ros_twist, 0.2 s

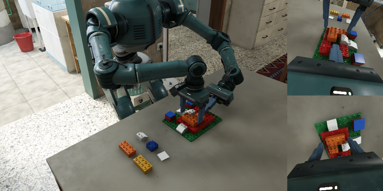R 517 -127 63, 0 0 -100, -100 1 0, 76. L 516 -42 40, -1 -91 -41, -100 1 -1, 0. Base. Camera 952 -687 626, -66 50 -56, 63 78 -4

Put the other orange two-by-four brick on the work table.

right_twist: {linear: {x: -0.004, y: -0.001, z: -0.059}, angular: {x: -0.01, y: 0.01, z: -0.01}}
right_gripper: {position: 0.076}
left_twist: {linear: {x: 0.000, y: 0.000, z: 0.000}, angular: {x: 0.00, y: 0.00, z: 0.00}}
left_gripper: {position: 0.000}
cmd_vel: {linear: {x: 0.000, y: 0.000}, angular: {z: 0.00}}
